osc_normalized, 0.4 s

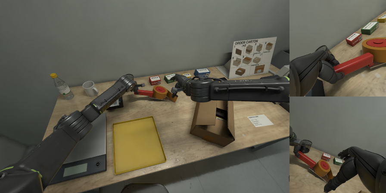R 550 -144 1131, 31 23 -92, 95 -6 31, 81, tips 13 -10 103, 17 89 104, 3 90 105, -11 90 102, -24 88 86. L 669 50 973, 3 -24 -97, -99 -11 0, 16, tips 14 -26 104, 17 -55 106, 4 -55 105, -11 -55 102, -23 -50 92. Base. Head 0 49. Camera 133 -1 1537, 66 0 -75, 0 -100 0

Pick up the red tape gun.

[0.000, 0.000, 0.000, 0.000, 0.000, 0.000, -1.00, 0.000, 0.000, 0.000, 0.000, 0.000, 0.000, 0.000, 0.000, 0.000, 0.000, 0.000, 0.000, 0.000, 0.000, 0.000, 0.008, -0.041, 0.088, 0.087, 0.013, 0.000, 0.97, 0.000, 0.000, 0.000, 0.000, 0.000, 0.000, 0.000, 0.000, 0.000, 0.000, 0.000, 0.000, 0.000, 0.000, 0.000, 0.000, 0.000, 0.000, 0.000, 0.000]
